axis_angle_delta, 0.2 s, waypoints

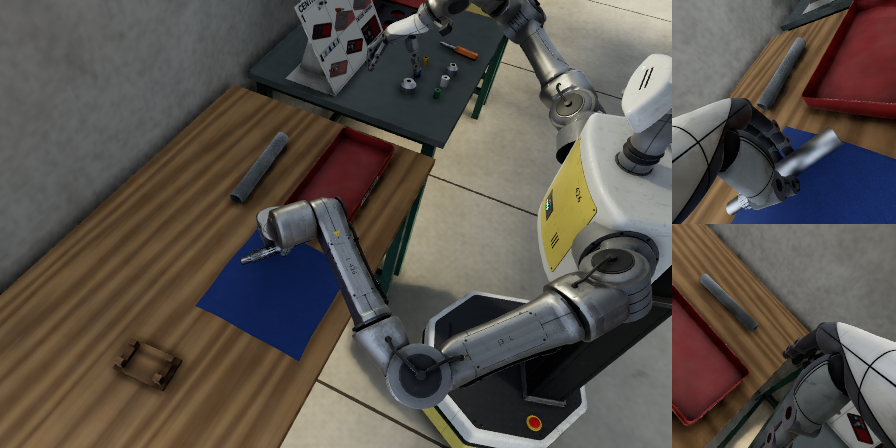R 539 -378 1068, 0 0 -100, 100 0 0, 104, tips 9 -10 133, 25 112 135, 7 113 135, -11 113 131. L 729 130 901, 0 1 -100, -60 80 0, 21, tips 15 -30 134, 25 -67 136, 6 -68 136, -11 -67 131. Base. Camera 534 756 1803, 7 -62 -78, -98 -17 5

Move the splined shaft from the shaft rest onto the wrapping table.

right position: 0.0 0.0 0.0; rotation: -0.45 -0.89 -0.05 0.1
left position: -0.3 0.6 0.0; rotation: 0.00 0.00 1.00 9.0; gripper: 0.7; thumb: 0.3 -3.5 -1.4; index: -0.2 2.0 -0.7; middle: 0.0 1.1 -0.6; ring: 0.0 0.6 -0.2
